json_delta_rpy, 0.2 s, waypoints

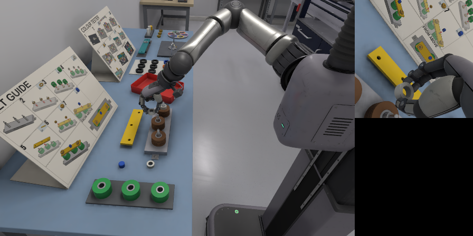R 503 -132 921, 0 0 -100, 100 3 0, 18, tips 12 23 104, 20 54 106, 5 53 105, -8 34 50. Base. Camera 374 466 1396, 5 -77 -64, -100 -9 3

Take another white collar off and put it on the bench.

{"arm": {"position": {"x": 33.6, "y": 47.1, "z": -18.7}, "rotation": {"roll": 0.0, "pitch": 0.0, "yaw": -1.1}, "grip": 0.04, "thumb": {"thumb_x": 1.3, "thumb_y": 11.8, "thumb_z": -2.9}, "index": {"index_x": -1.7, "index_y": -7.5, "index_z": -2.5}, "middle": {"middle_x": -0.1, "middle_y": -4.6, "middle_z": -2.0}, "ring": {"ring_x": 0.0, "ring_y": 0.0, "ring_z": -1.6}}, "base": {"forward": 0.5, "left": 0.4, "turn_left": 0.0}}
